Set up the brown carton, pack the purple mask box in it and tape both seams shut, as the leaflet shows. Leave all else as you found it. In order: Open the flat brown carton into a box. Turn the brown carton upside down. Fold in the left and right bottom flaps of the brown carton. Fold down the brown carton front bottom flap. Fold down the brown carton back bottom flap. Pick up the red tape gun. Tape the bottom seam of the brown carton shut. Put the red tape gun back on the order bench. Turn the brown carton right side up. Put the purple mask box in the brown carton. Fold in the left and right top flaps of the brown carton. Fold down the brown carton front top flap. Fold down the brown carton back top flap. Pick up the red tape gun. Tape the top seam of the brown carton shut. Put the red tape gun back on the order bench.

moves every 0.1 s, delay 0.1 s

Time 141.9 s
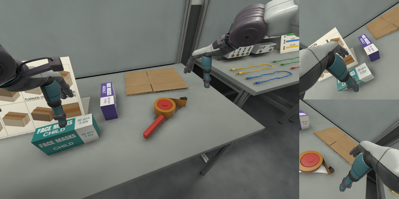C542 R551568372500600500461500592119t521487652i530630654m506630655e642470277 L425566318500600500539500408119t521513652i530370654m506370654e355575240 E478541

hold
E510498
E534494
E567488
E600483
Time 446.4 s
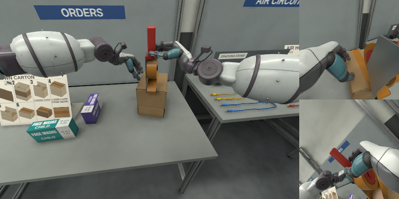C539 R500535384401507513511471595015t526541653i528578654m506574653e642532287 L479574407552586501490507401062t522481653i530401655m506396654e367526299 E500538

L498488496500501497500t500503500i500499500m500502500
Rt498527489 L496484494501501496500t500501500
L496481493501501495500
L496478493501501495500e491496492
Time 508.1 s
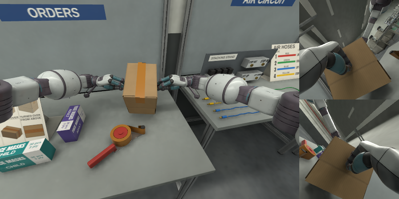C539 R510594401413549510451420465000t521554653i530565653m506560653e611559311 L456594401587549508451580536000t518447652i526436654m506439652e380547310 E500538

R495497498515499502500 L506497499514501498500
R496498498515499502500 L507497499515501498500
R495497498515498502500 L507497499515501498500
R495497498515498501500 L507497498515502498500
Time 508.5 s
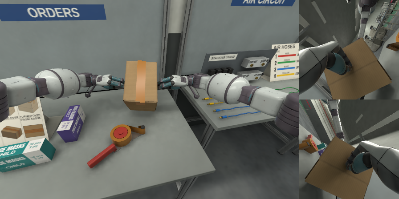C539 R511592400412544520453430447000t520554652i530565653m506560653e613559309 L457592401588544518454570555000t518447652i526436654m506439652e378547308 E500538

R495497498516499501500i499488495 L506497498516502498500
R495498498516499501500 L506498498516501498500
R495499499516498502500 L507499499516501498500
R495500499516498501500 L506499499516502498500
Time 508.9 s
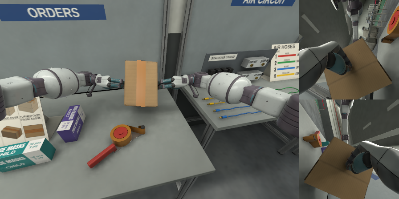C539 R511590400411537528455443431000t520554652i530565653m506560653e614560308 L457591400589537526456557570000t518447652i526436654m506438653e376547307 E500538

R495502499516498501500t504522491 L506501499516502498500
R495502498517498501500 L507501499516502498500
R495503498517498501500 L507502499517502498500
R495502499517498501500 L507502499517502498500
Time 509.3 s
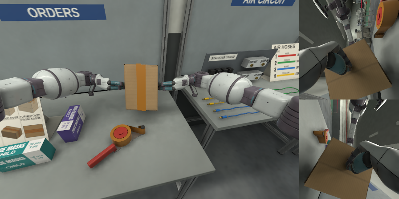C539 R511591400410529533457458420000t520554652i530564653m506560653e615561307 L457591400590530530459542581000t518447652i526437654m506438653e375548306 E500538

R495502499517497501500 L507502499517502498500
R495503499517497500500 L507502499517502499500
R495503499517498500500 L506502500517502499500
R495502499517498500500 L507501500517502499500
